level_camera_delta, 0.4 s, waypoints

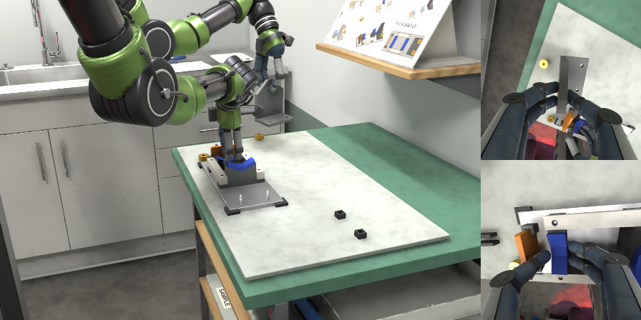R -42 433 1106, -3 99 13, 31 13 -94, 25, tips 0 -23 146, 12 19 146, -12 18 146. L 68 305 1286, -3 100 4, 60 5 -80, 4, tips 0 12 145, 12 -9 145, -12 -9 146. Base. Camera 487, -1 37 93, 100 3 0

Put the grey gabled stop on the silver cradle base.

R539434459498500499502t500500500i500502500m500503500 L489496443502507495496t500483492i500515493m500517492 B500500500
